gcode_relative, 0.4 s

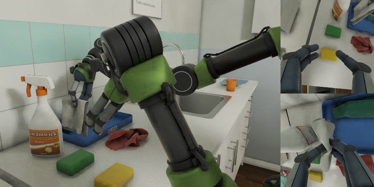R 797 -195 146, 19 23 -95, -20 -94 -27, 0, tips 0 -8 146, 12 4 148, -12 4 147. L 556 60 198, 54 -20 -82, -13 -98 15, 40, tips 0 29 146, 12 -28 146, -12 -28 147. Base. Camera 325 497 381, 30 -92 -24, -95 -31 1

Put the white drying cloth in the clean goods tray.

T1 G91 G1 X-2.2 Y-15.8 Z-24.2 A2.0 B-0.5 C-0.3 S0.0
T2 G91 G1 X0.0 Y0.0 Z0.0 A0.0 B0.0 C0.0 S40.0
